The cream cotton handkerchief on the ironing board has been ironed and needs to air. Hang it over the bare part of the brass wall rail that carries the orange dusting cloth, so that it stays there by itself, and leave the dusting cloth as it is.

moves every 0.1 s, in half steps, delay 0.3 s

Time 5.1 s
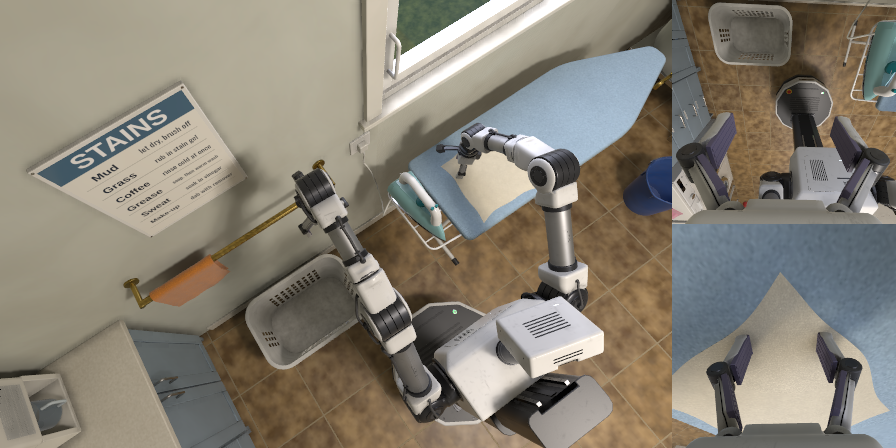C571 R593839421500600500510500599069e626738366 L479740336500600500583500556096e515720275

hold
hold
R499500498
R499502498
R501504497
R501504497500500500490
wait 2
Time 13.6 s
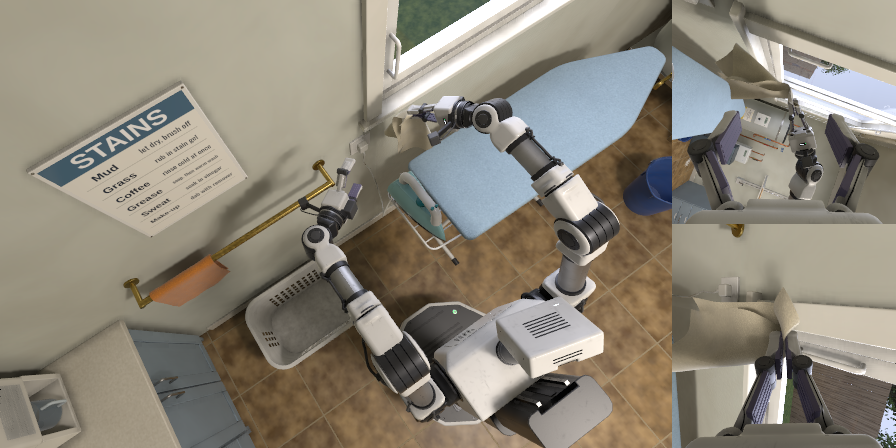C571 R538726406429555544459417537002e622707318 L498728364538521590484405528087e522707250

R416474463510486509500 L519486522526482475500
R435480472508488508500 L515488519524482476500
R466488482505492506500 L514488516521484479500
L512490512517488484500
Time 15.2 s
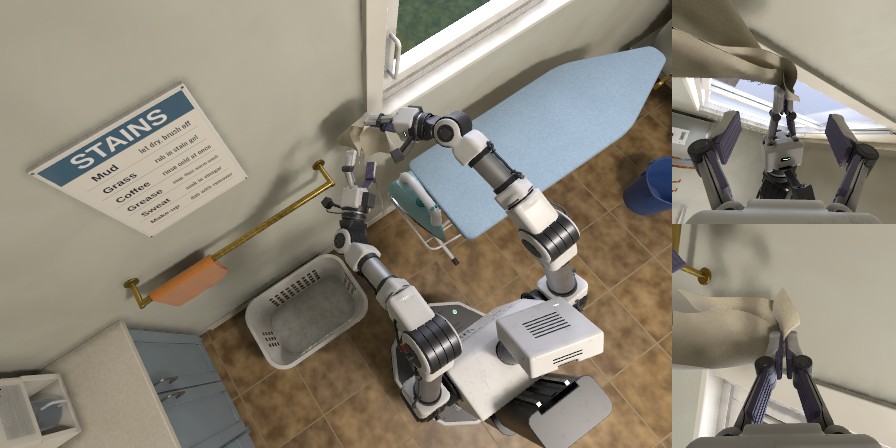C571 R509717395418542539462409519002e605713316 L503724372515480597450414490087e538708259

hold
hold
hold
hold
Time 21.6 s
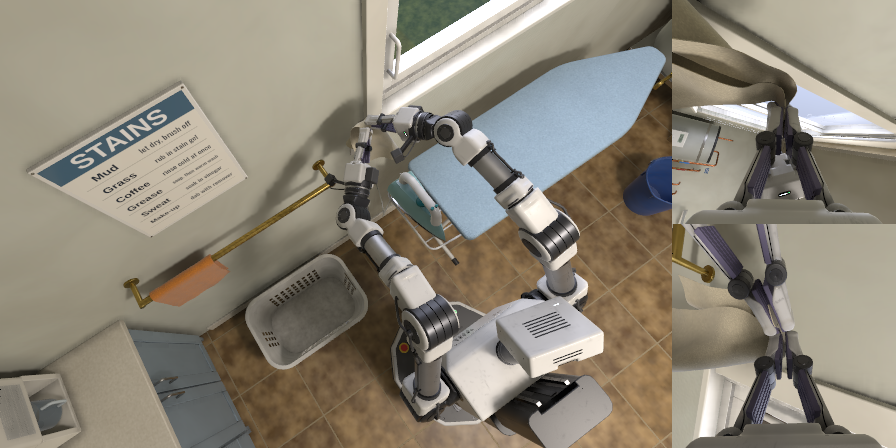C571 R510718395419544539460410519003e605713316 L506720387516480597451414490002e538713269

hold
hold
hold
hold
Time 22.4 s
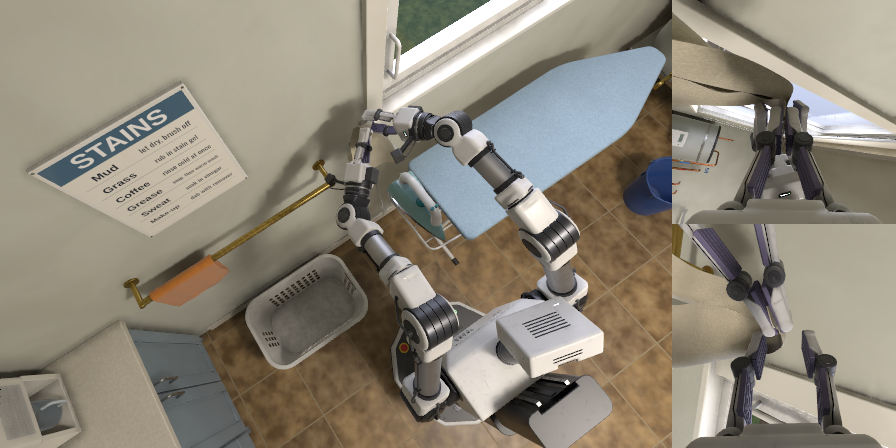C571 R510718395419543539461410518038e605713316 L506721388516480597450414490002e538713270

R571508551500500500512 L472492482499498538500
R560530581 L468492482498498540500
R543540586500500500504 L469494483498496540500
R529540575 L468492482496496541500
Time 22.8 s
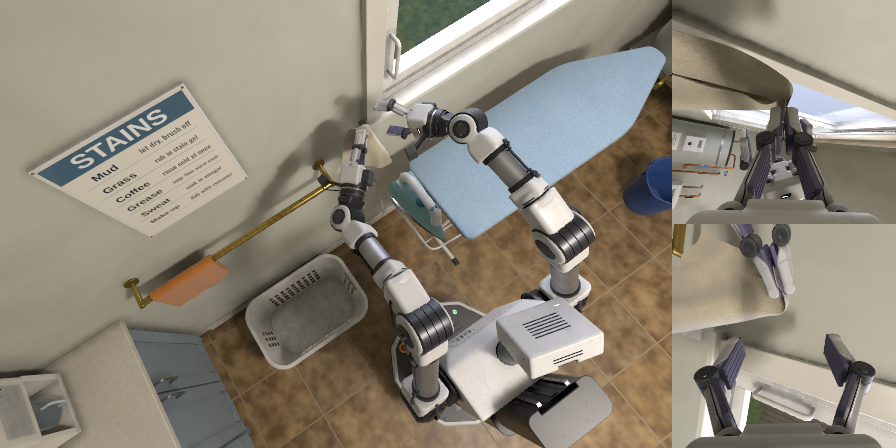C571 R519715397418542540462409518086e611710315 L502719385518483597465407490002e535712268

R522526549 L469492479497498543500
R514510522 L467488475497498543500
L467490475499498542500
L465490476499496542500
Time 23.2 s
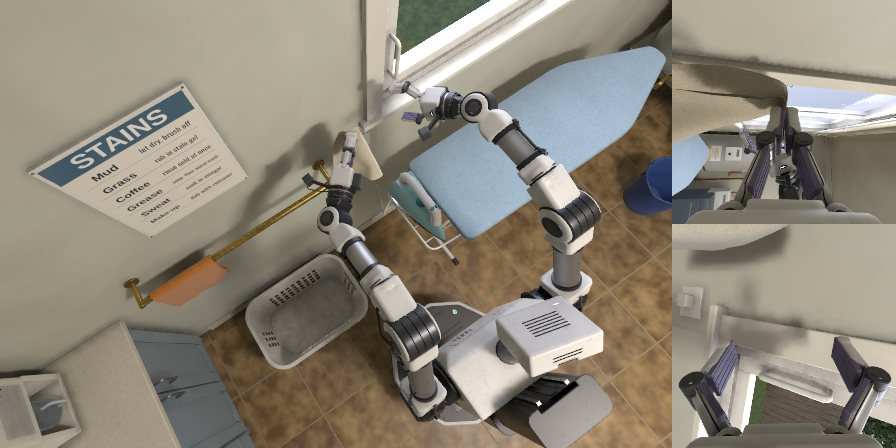C571 R527723413418542539462409519096e617712326 L496719383520490598491401492002e528711264

L467492480498496540500
L467492480496496541500
L465492481497496543500
L464492479497496543500
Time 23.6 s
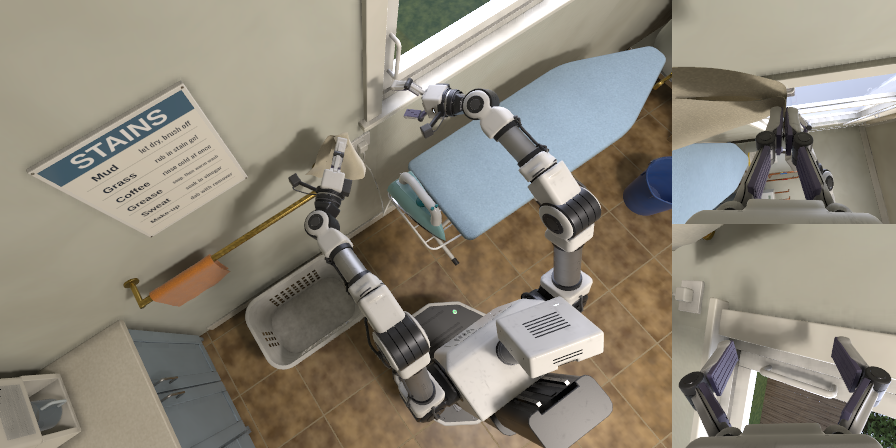C571 R528723414418542539462409518096e618712329 L489717378520497598519402493002e523710260

L462492480497496543500
L461492480496496541500
L459492481498496540500
L454494481498496540500
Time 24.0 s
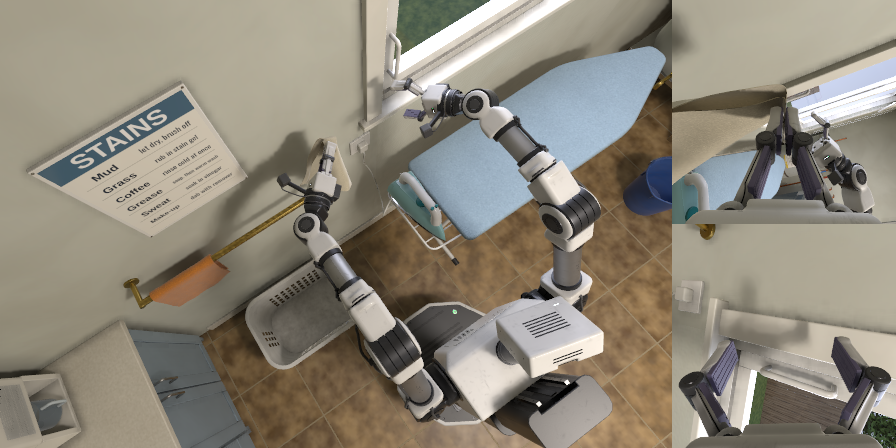C571 R528723414418542539462409518096e618712329 L482716375518504598546411496002e518710257

L452494480497494543500
L447494480496492541500
L444494481496492541500
L435494483498492540500
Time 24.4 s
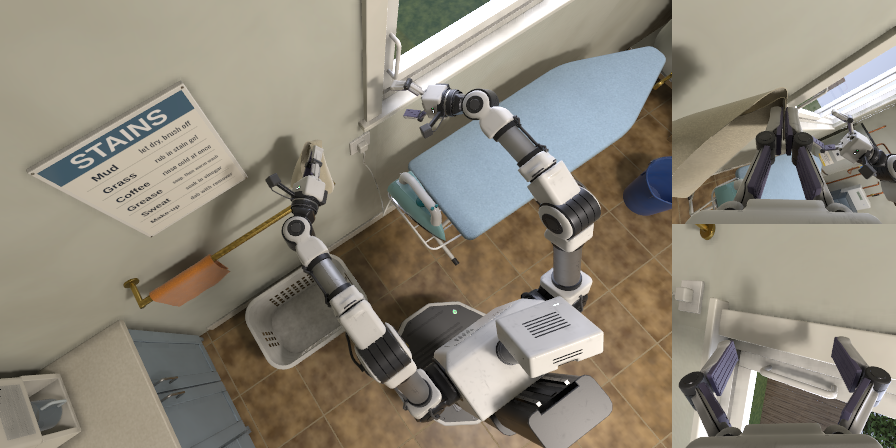C571 R528723414418542539462409518096e618712329 L473715372513510599568427498002e513711254

L427496484498490540500
L412498484498486540500
L400500483497484538500
L388500484499482538500
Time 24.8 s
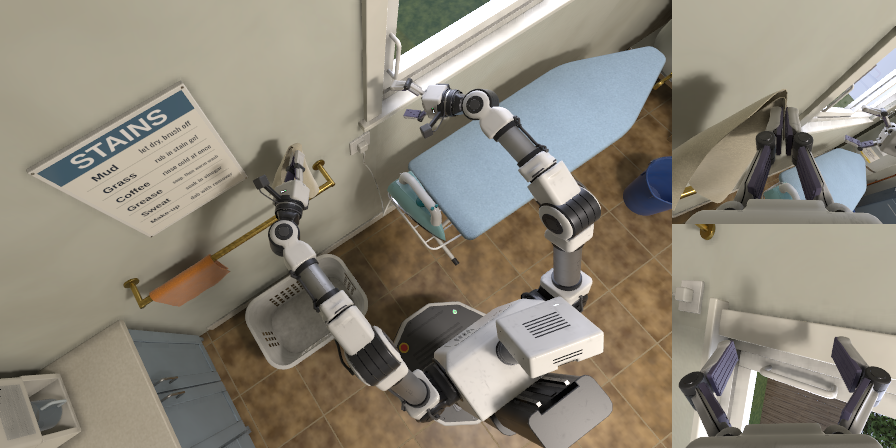C571 R528723414418542539462409518096e618712329 L461714368505515599586449503002e508712252

L391502487500482535500
L410502490501486528500
L437500491500488520500
L471496493500494511500
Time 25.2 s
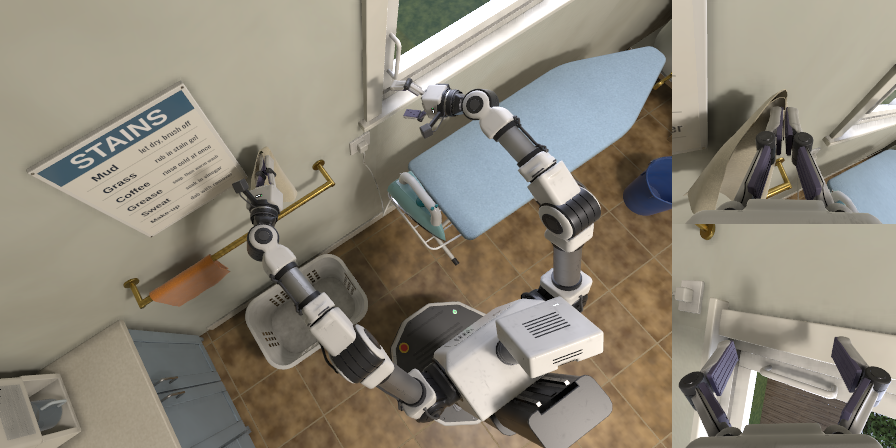C571 R528723414418542539462409518096e618712329 L441714366492516598595472512002e499717253

L495496498
hold
hold
R502500499 L504498498
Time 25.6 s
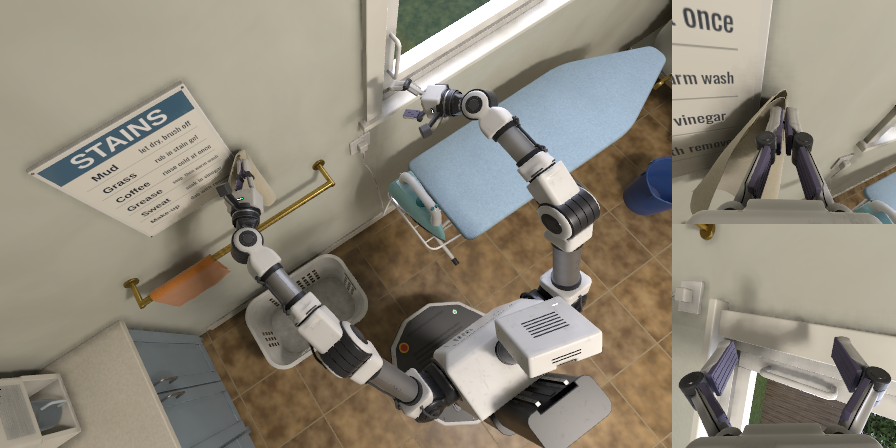C571 R528723414418542539462409518096e618712329 L430715364484514598597483518002e493721255

hold
hold
L507496497
hold
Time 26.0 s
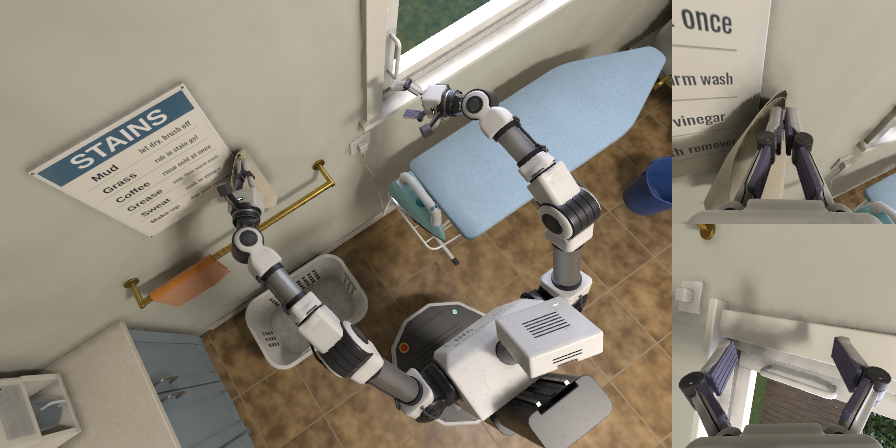C571 R528723414418542539462409518096e618712329 L430715365484514598597483518002e493722256

R502500499
L504498498
hold
R504498498 L504498498
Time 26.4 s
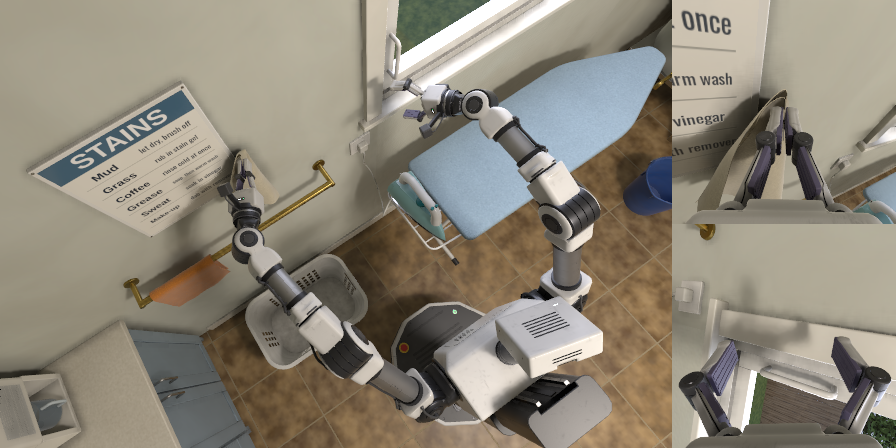C571 R528723414418542539462409518096e618712329 L430714364484514598597483518002e493721255

hold
hold
hold
hold
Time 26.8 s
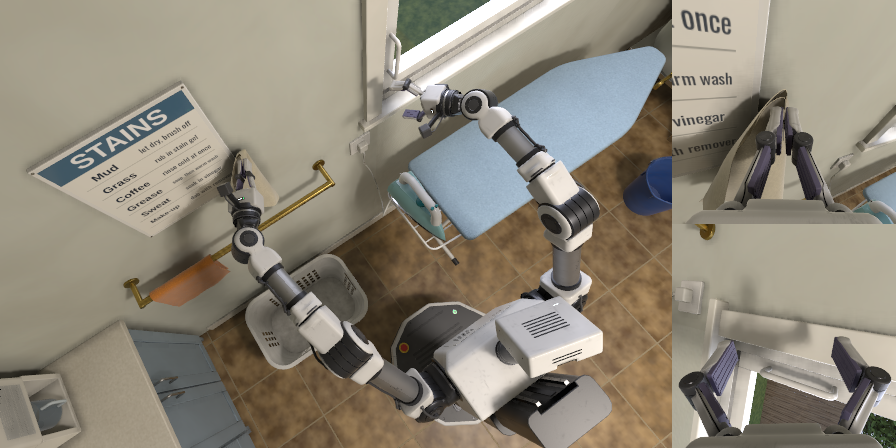C571 R528724414418542539462409518096e618712329 L430715364484514598597483518002e493721255

hold
hold
hold
hold
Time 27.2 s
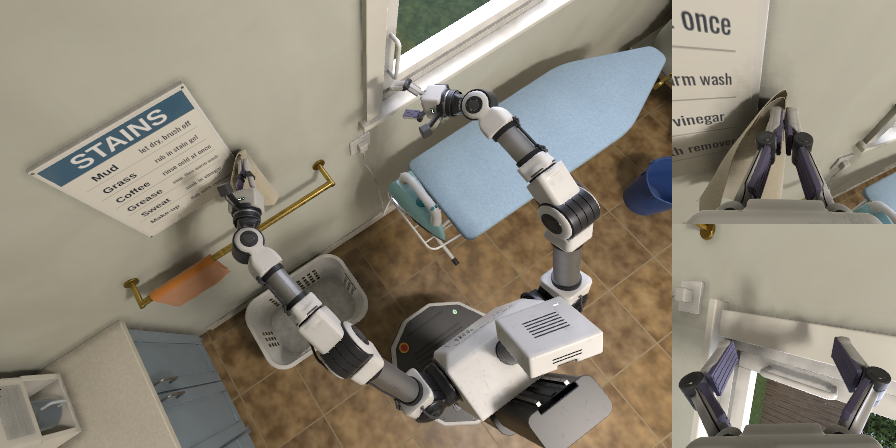C571 R528724414418542539462409518096e618712329 L430714364484514598597483518002e493721255

hold
hold
hold
hold
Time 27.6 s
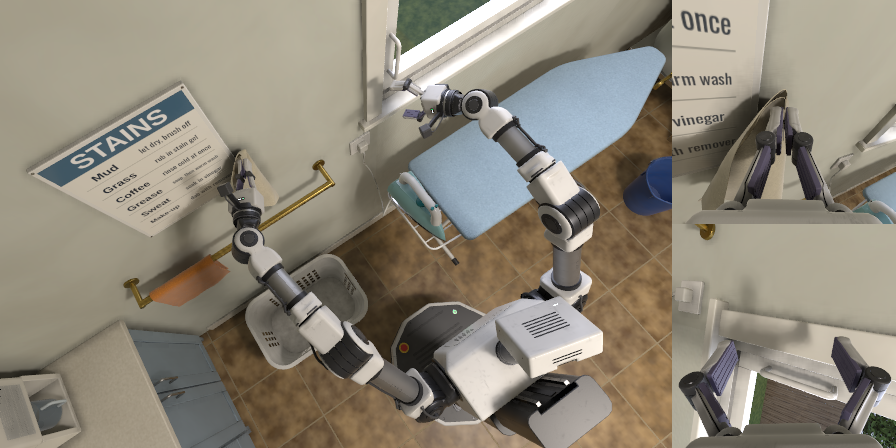C571 R528724414418542539462409518096e618712329 L430714364484514598597483518002e493721255

L493514514
L485534526
L484568527
L489592516503502501500
L495610504
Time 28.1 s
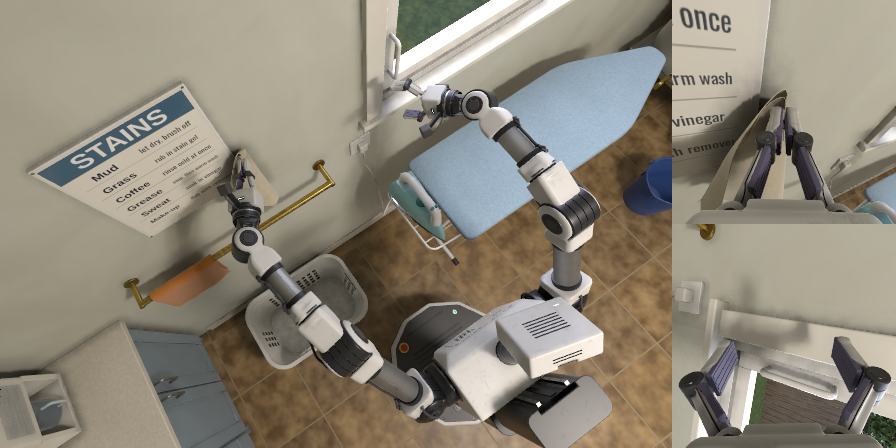C571 R528723414418542540462409518096e618712329 L429716366484515598597483518002e493722256

L499610498500504500500
L501610497
L504610498498504501500
L505606496500504500500
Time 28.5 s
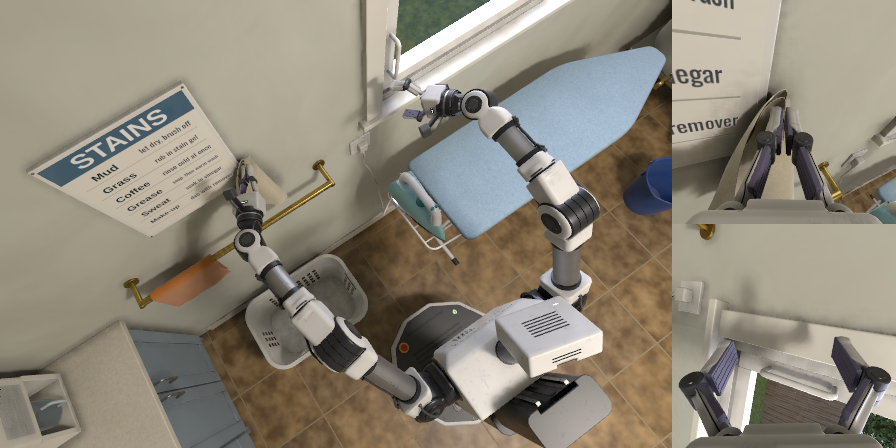C571 R528724414418542539462409518096e618712329 L427734369485513598597483517002e490725258

L508602488501504497500
L521588469503502492500
L534570450505502487500
L549548432507502482500
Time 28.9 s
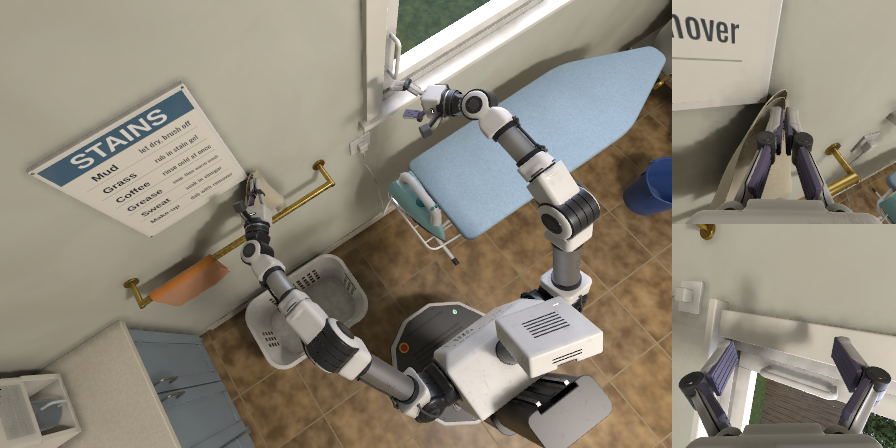C571 R528724414418542539462409518096e618712329 L427755369488513598597483514002e485728257

L554536424508504479500
L555534423510504478500
L552538426509504476500
L549548432510504474500
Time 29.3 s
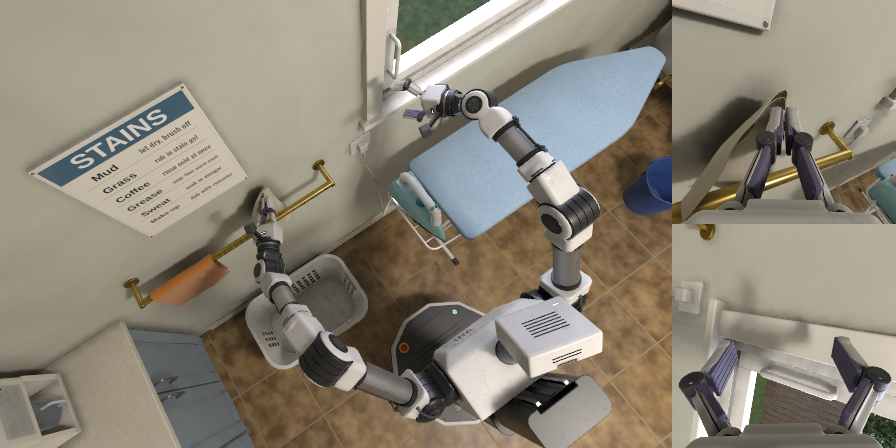C571 R528724414418542539462409518096e618712329 L433769359489510599595473513002e482728250

L545558438510504474500
L536570449510502474500
L529578461508502474500
L520584476509502476500
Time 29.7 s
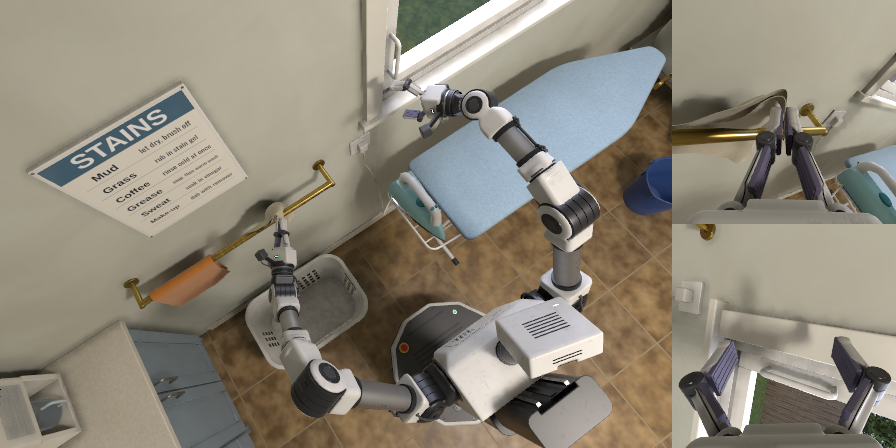C571 R528724414418542539462409518096e618712329 L441776346491506599591459510002e478728235

L513584485509502476500
L506580495510500478500
L500576504508500479500
L493568514507500482500
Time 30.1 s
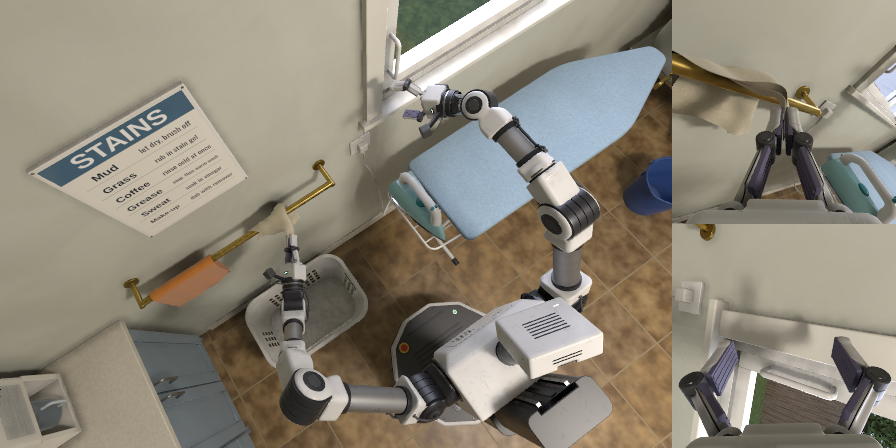C571 R528724414418542539462409518096e618712329 L447793338493500600581442506002e470736230

L489562520506502484500
L488554523507502486500
L488550523507500486500
L489544520506500489500
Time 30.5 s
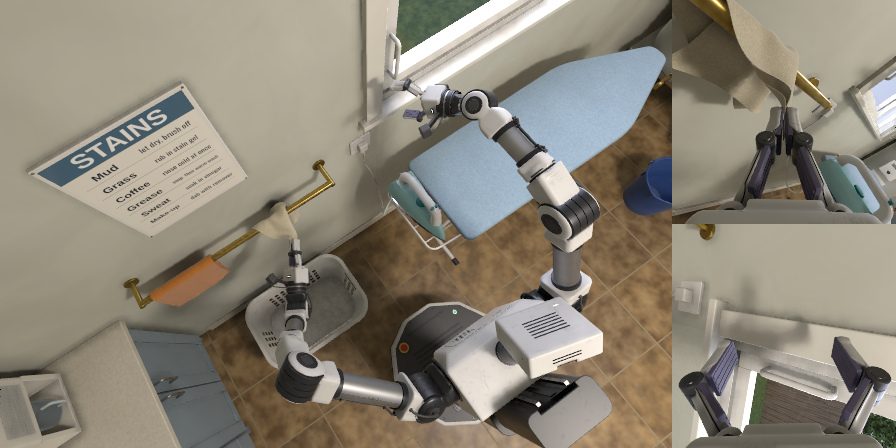C571 R528724414418542540462409518096e618712329 L446808339493495600572431502002e465745240

L490538517505500491500
L494522511502500495500
hold
hold
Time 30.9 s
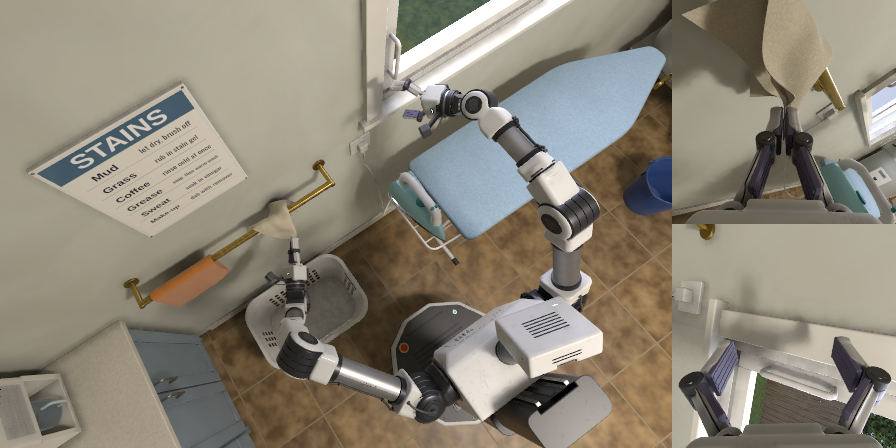C571 R528724414418542540462409518096e618712329 L443816343493492599567426499002e464752252

hold
L504498498
hold
hold
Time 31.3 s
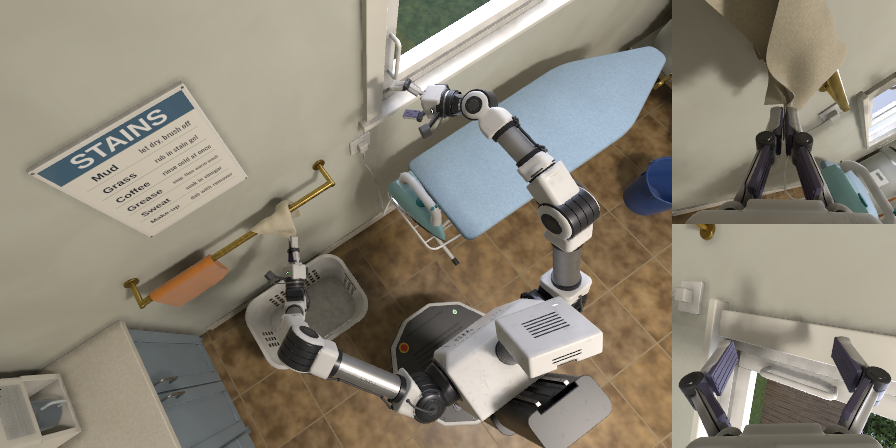C571 R528724414418542540462409518096e618712329 L442820345493491599565424498002e464755256

hold
hold
hold
hold
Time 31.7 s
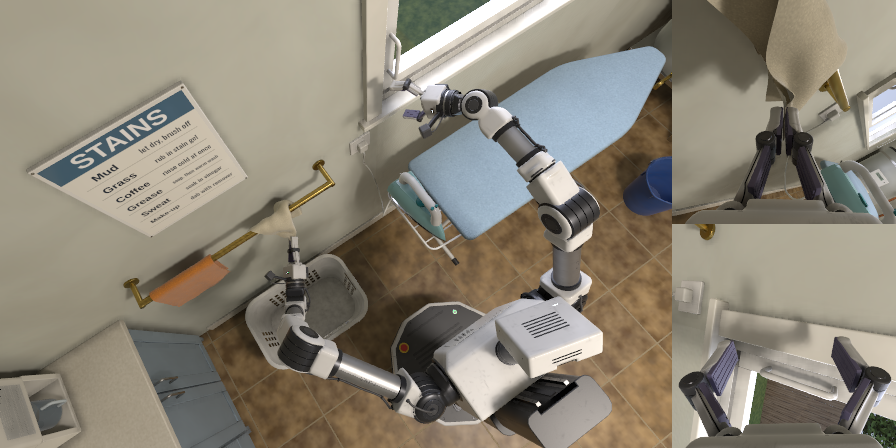C571 R528724414418542539462409518096e618712329 L442820345493492599565424498002e463755256

hold
hold
hold
hold
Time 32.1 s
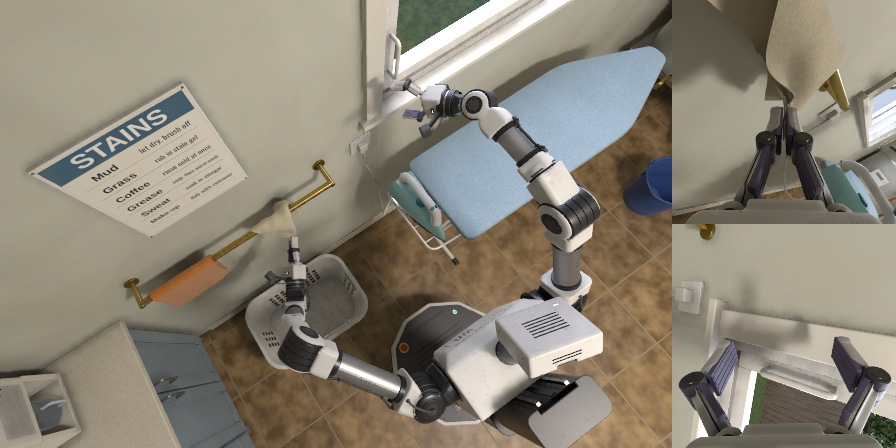C571 R528724414418542539462409518096e618712329 L442820345493492599565424498002e464755256

hold
hold
L503498501500500500540
L503498501500500500540
L504498498500500500538
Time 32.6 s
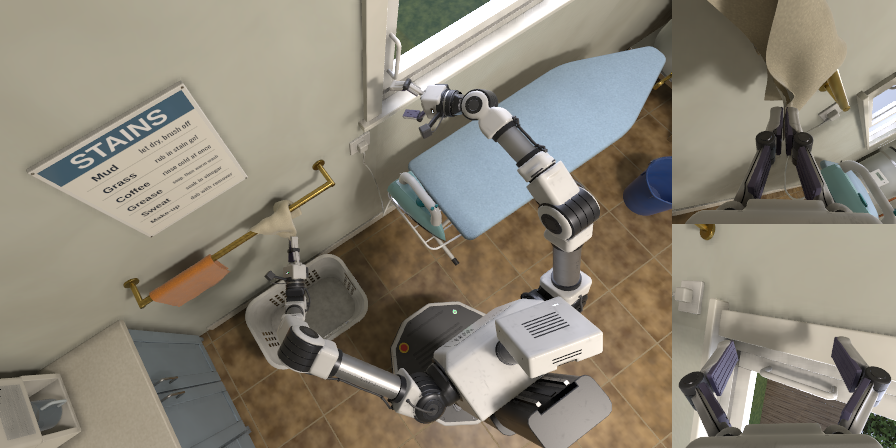C571 R528724414418542539462409518096e618712329 L442820345493492599565424498002e464755256

hold
hold
hold
L503498497
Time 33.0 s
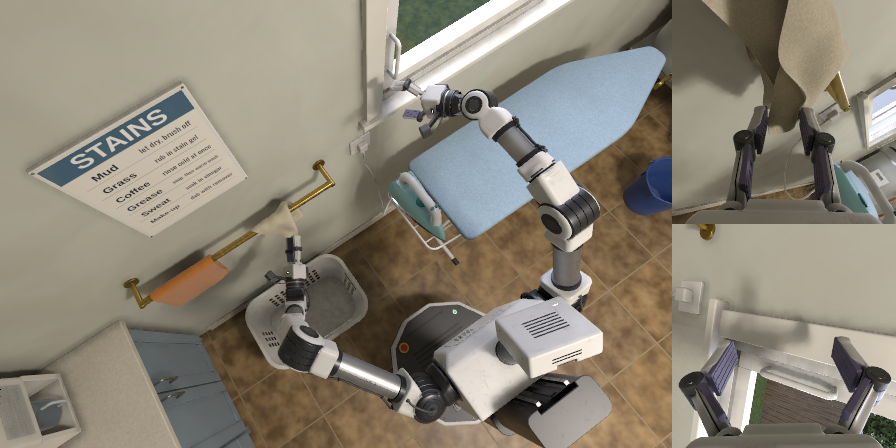C571 R528724414418542539462409518096e618712329 L442820345493492599565424498044e464755256

L503502481
L505508463
L506512445
L505514438500500500505
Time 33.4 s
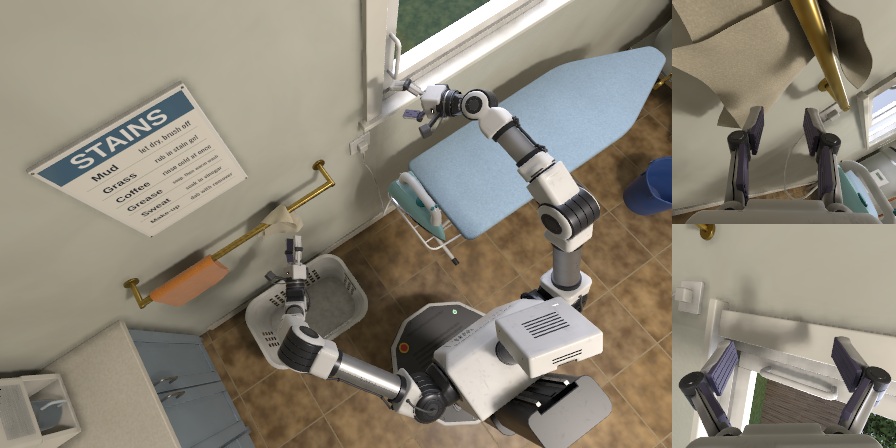C571 R528724414418542539462409518096e618712329 L442820345493492599565424498043e463755256

L506514436
L507514433500500500516
L508512429
L506510425500500500508
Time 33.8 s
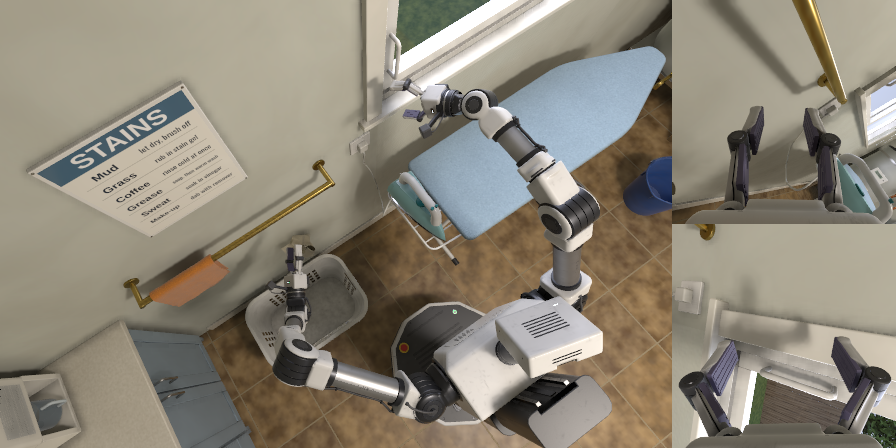C571 R528724414418542539462409518096e618712329 L443822336493492599565424498043e459757246

L507506431
L506504445
L506502469
hold
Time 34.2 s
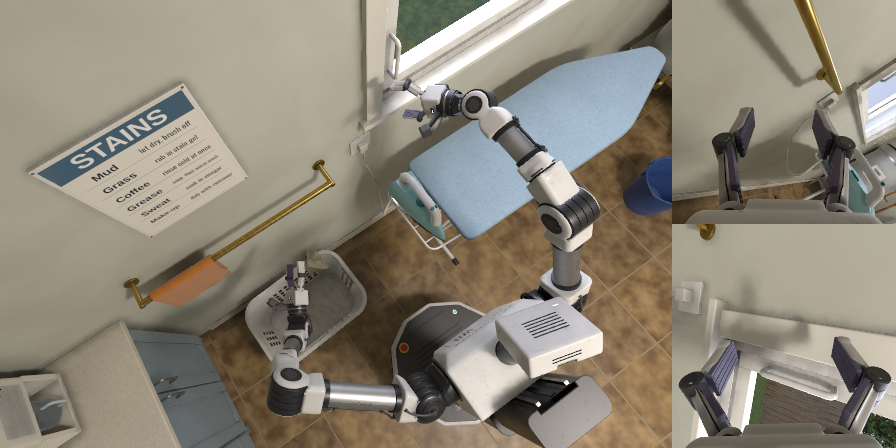C571 R528724414418542539462409518096e618712329 L444825322492492599565424499067e455762227

hold
hold
hold
hold
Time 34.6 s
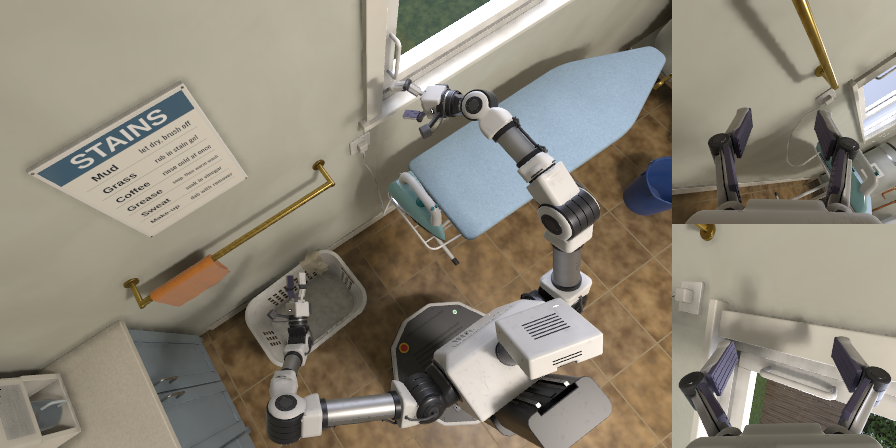C571 R528723414418542539462409518096e618712329 L445826315492492599565424499067e454767215

hold
hold
hold
hold
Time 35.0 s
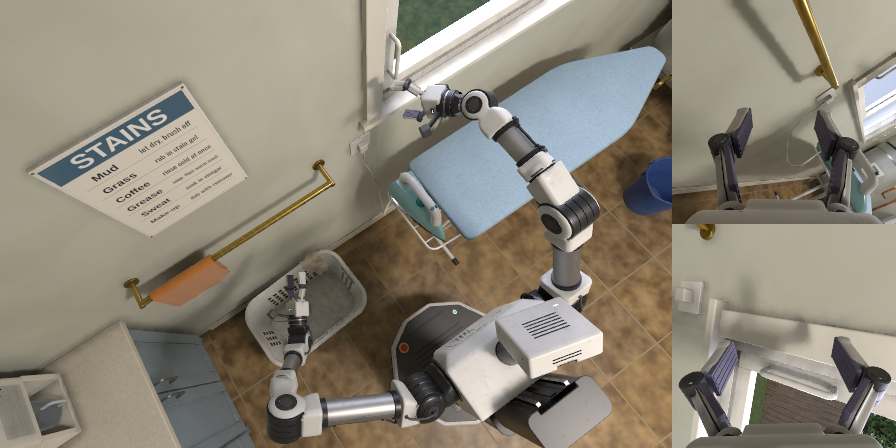C571 R528724414418542539462409518096e618712329 L444826315492492599565424499067e454767215

hold
R508492499 L501498502501498493500
R513488499503500501500 L501502506501496482503
R516482502 L500504509501494473503
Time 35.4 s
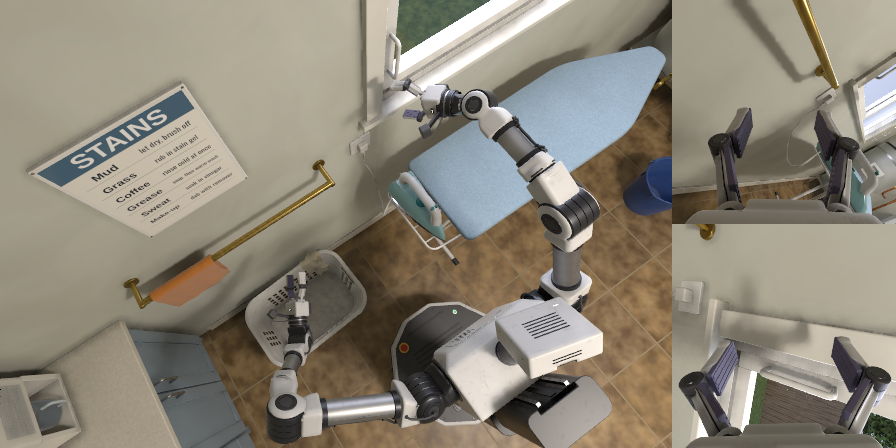C571 R528724414418542539462409518096e618712329 L444826315492492599565424499067e454767215

R519482503503500503500 L500506511501492469500
R521478502503500503500 L499508513502490464500
R524474500504500505500 L499510513501490462500
R527468501506500504500 L499508513500490461500
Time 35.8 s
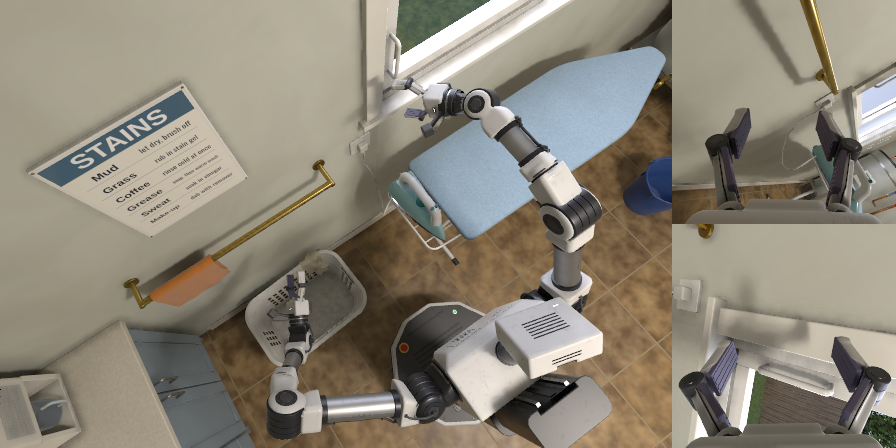C571 R529722414418542540462409518096e619712329 L444827316490492599559419499070e454766218

R529466502506500504500 L499508513500490461503
R531464501506500504500 L500508515500488461500
R532464503507500506500 L498508516500488461500
R532462503507500506500 L498508516500490461500
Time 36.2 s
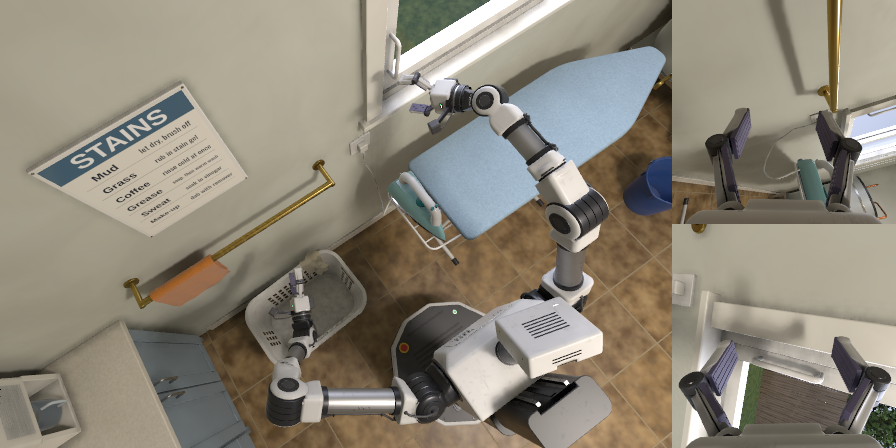C571 R533717415417538541465408515096e622711328 L443829319482495598535406502070e454764225

R532462503507500506500 L498508514500490461500
R531462501507500506500 L499510513502490460500
R532464503507500506500 L499510513500488461503
R532464503507500506500 L499510513500488461500
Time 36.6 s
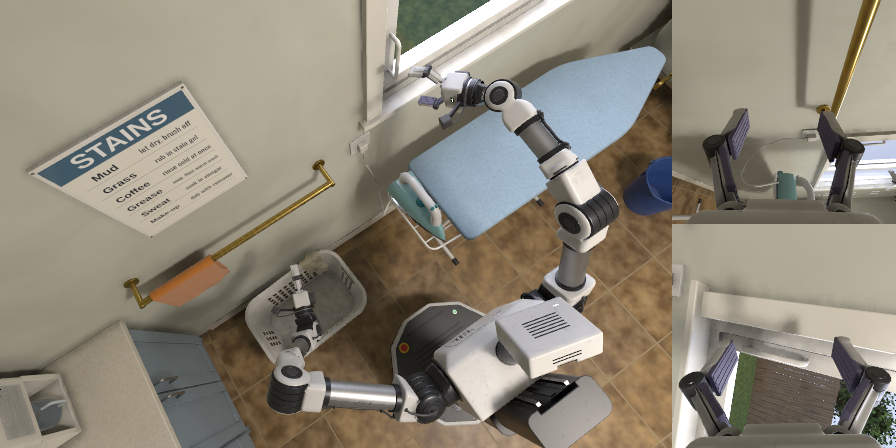C571 R538711416416534543467406511096e626710328 L443831322474501597508400503073e456761233

R532464503506500504500 L500508515500490461504
R531464501506500504500 L500508515502490460500
R532462503509502505500 L499508513500490461500
R532462503509502505500 L499510513501490462500
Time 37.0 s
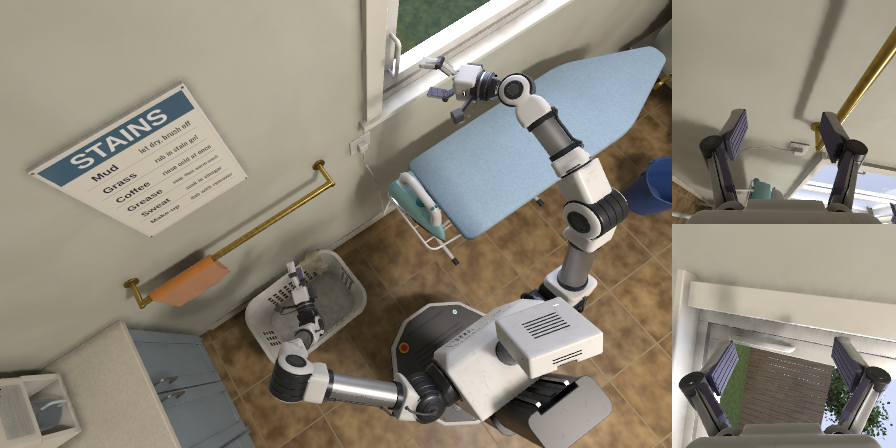C571 R543704416415529544471405506096e630709328 L442833325468508595481402502076e458758239

R532464503507500506500 L499508513501490462500
R531462501506500504500 L500510515500488461500
R532464503507500506500 L500508515500488461503
R532462503507500506500 L500508515500490461500
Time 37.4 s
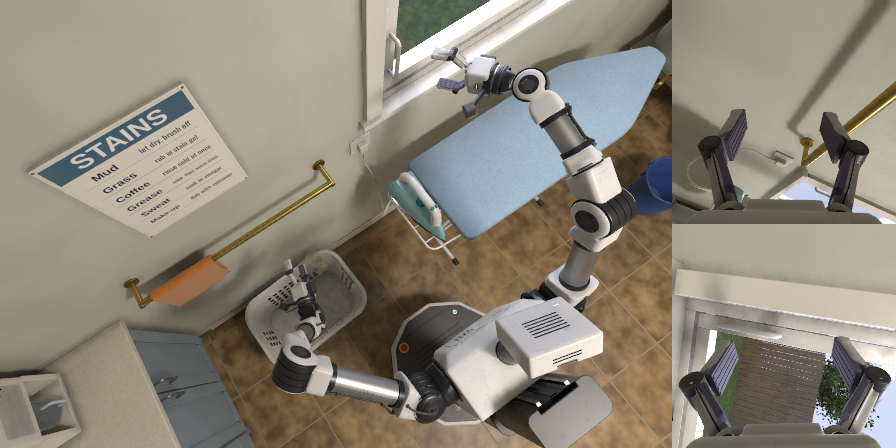C571 R549697417415525546473404502096e634708328 L441835328466516592456410500077e460755245

R532464503507500506500 L499510513500490461500
R529464502506500504500 L499510513500490461500
R529464502507500506500 L499510513500490461500
R529464502507500506500 L499508513500490461500
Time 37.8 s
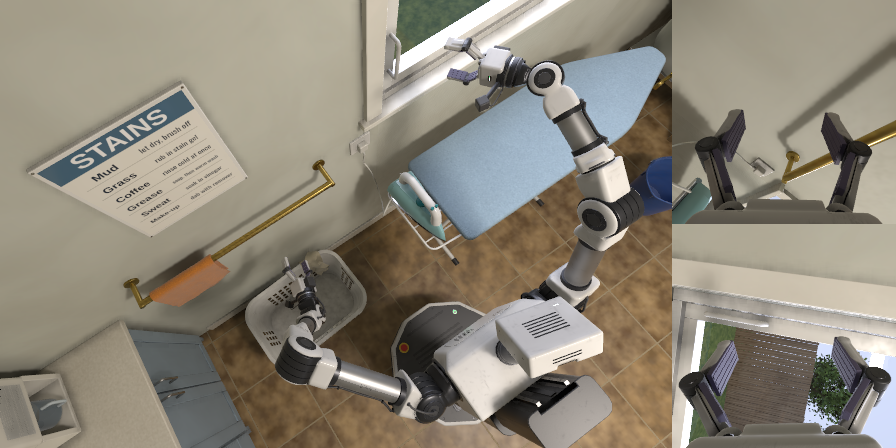C571 R554690418414520547476403498096e637708328 L441838331465525590434425495080e463752250

R531462501507500506500 L499510513500490461503
R531462501506500504500 L499510513500490461500
R531464501506500504500 L499510513500490461504
R528468503506500504500 L499508513500490461500
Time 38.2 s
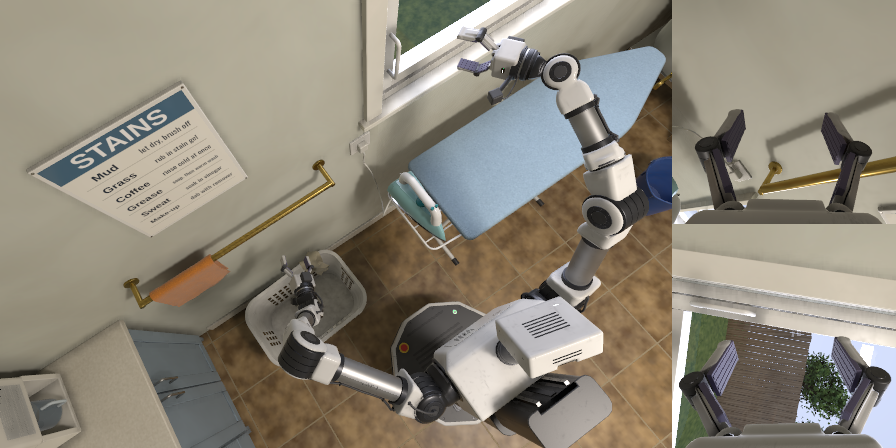C571 R560683419413515547479402493096e640708329 L440840334467534588417446490080e465750253

R525472502507500506500 L499510513500490461500
R520476500506500504500 L501508513501490462500
R517478499 L501508513500490465500
R515480500503500503500 L500506511501492469500
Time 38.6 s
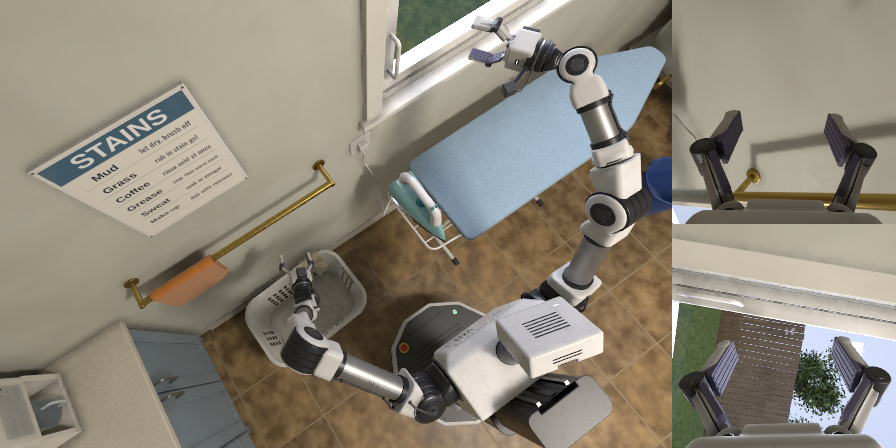C571 R564677419413512548481402490096e642709331 L440842336470541586407466484085e467749256

R515484500503500503500 L501506508500494476500
L502502504501496487500
L502498499499498494500
hold
